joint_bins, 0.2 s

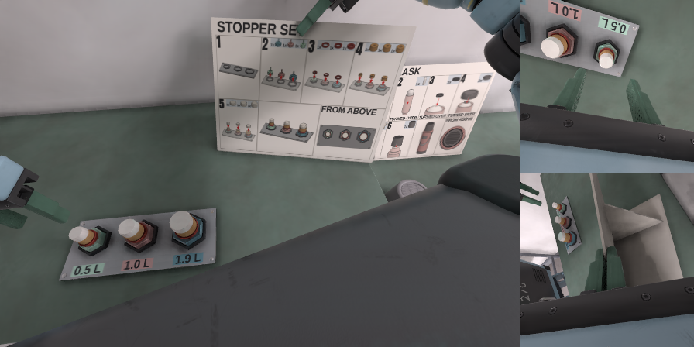R joints 125 44 -88 56 -41 91 -36, 608 -275 255, -6 75 -66, 78 -38 -49, 3. L joints 117 60 -80 125 97 -99 -127, 406 263 145, 0 0 -100, 21 98 0, 56. Torso joints 413. Base. Camera 176 -24 455, 51 -18 -84, -34 -94 0

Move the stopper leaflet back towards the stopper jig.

135 125 130 122 128 135 132 0 128 128 128 128 128 128 128 129 128 128 128 128
